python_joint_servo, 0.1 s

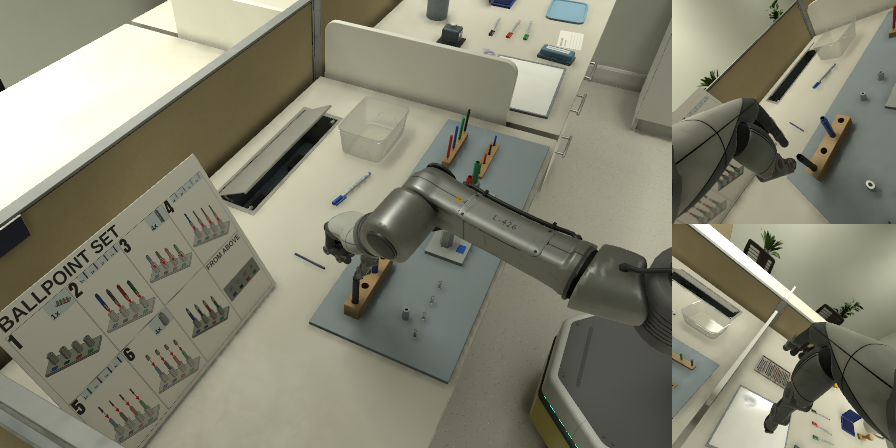R joints 64 76 -30 103 -105 89 -143, 605 -317 417, 0 0 -100, 100 0 0, 104, tips 9 -10 133, 25 112 135, 7 113 135, -11 113 131. L joints 31 72 -30 86 91 -51 -21, 669 523 142, 6 -4 -100, -86 50 -7, 10, tips 15 -32 134, 16 -69 136, 7 -47 80, -11 -44 71. Torso joints 711. Base. Camera 394 1125 865, 33 -65 -69, -89 -46 1
right.servo_j([1.110, 1.330, -0.520, 1.795, -1.834, 1.553, -2.492])
right.gripper.move(0.104)
right.move_thumb(0.009, -0.010, 0.133)
right.move_index(0.025, 0.112, 0.135)
right.move_middle(0.007, 0.113, 0.135)
right.move_ring(-0.011, 0.113, 0.131)
left.servo_j([0.542, 1.260, -0.517, 1.500, 1.587, -0.887, -0.372])
left.gripper.move(0.010)
left.move_thumb(0.015, -0.032, 0.134)
left.move_index(0.016, -0.069, 0.136)
left.move_middle(0.007, -0.047, 0.080)
left.move_ring(-0.011, -0.044, 0.071)
torso.move(0.711)
base.move(0.000, 0.000, 0.000)

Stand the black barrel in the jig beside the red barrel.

left.servo_j([0.541, 1.254, -0.520, 1.488, 1.581, -0.884, -0.383])
left.gripper.move(0.011)
left.move_thumb(0.016, -0.032, 0.134)
